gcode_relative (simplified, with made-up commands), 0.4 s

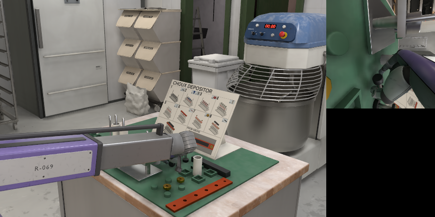R 840 114 925, 62 24 -74, -36 93 0, 15, tips 15 23 122, 15 72 123, 7 34 82, -8 31 75, -18 31 67. Base. Camera -36 -784 1550, 65 70 -30, 74 -68 0

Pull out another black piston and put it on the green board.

G91 G1 X-0.6 Y-0.4 Z19.5 A0.0 B0.0 C0.0 S16.4
M100 (middle) 0.3 0.7 2.6
M100 (ring) 0.1 0.1 2.7
M100 (little) -0.8 1.0 0.5
